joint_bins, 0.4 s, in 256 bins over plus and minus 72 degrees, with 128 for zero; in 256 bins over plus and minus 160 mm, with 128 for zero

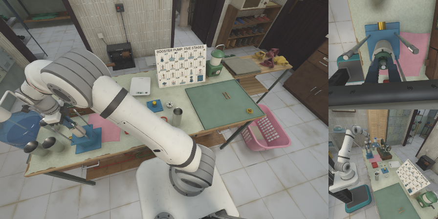R joints -52 42 80 0 57 -36, 450 494 227, 0 0 -100, 100 -4 0, 17. Torso joints 580. Base. Camera -6 129 801, 56 -17 -81, -30 -96 0

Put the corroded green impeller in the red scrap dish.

128 125 126 128 133 128 1 128 128 128 128
